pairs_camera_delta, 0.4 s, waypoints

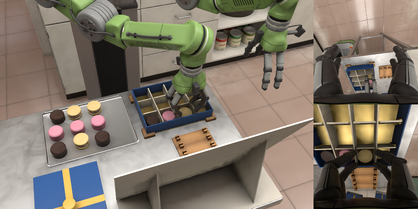R 91 6 926, -1 67 75, 95 -23 22, 40, tips 19 -28 147, 18 28 147, -18 28 146, -18 -28 147. L 317 -110 902, -1 67 75, 16 74 -66, 126, tips 19 73 147, 18 -74 146, -18 -74 146, -18 74 146. Base. Camera 1630, 1 -67 -75

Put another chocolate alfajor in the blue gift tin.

R: position x=-135 y=+25 z=-47 rotation rx=-0.1 ry=+0.0 rz=+0.0 grip=+1 thumb thumb_x=+0 thumb_y=+0 thumb_z=+0 index index_x=+0 index_y=+0 index_z=+0 middle middle_x=+0 middle_y=+0 middle_z=+0 ring ring_x=+0 ring_y=-1 ring_z=+0 | L: position x=+0 y=+0 z=+0 index index_x=+0 index_y=+0 index_z=+0 middle middle_x=+0 middle_y=+0 middle_z=+0 ring ring_x=+0 ring_y=+0 ring_z=+0 | base forward=+0 left=+0 turn_left=+0.0
